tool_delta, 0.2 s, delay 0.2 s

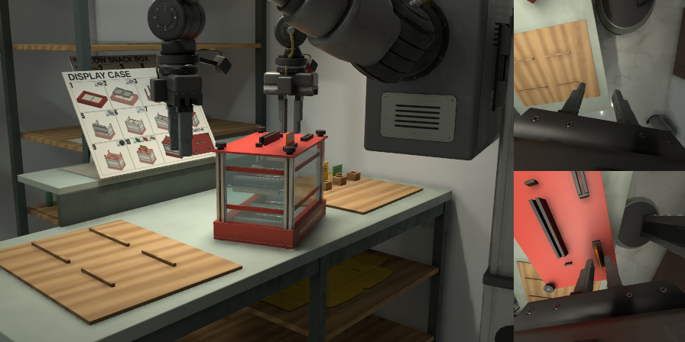R 73 196 1308, 0 100 0, 93 0 -36, 20. L -128 179 989, 0 100 0, 38 0 -92, 49. Base. Camera 454, 0 22 98, 100 0 0

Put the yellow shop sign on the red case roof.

R510498475500500501500 L500500500 B500500500
